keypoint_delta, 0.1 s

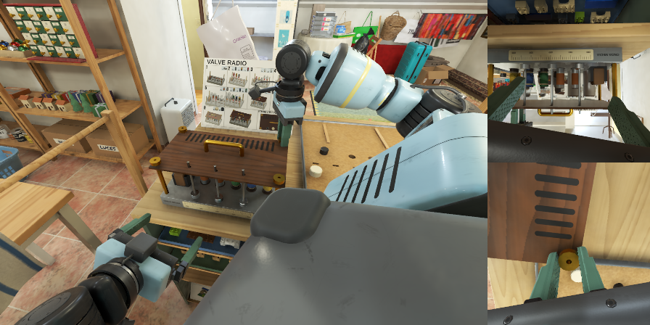R 112 321 489, 1 100 -1, -13 1 99, 25. L -148 373 226, 21 45 87, -92 -20 33, 110. Base. Head -55 40. Camera 1327, 0 64 77, 100 0 0

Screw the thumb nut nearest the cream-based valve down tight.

R500500500502500486498500514 B500500500 E500500
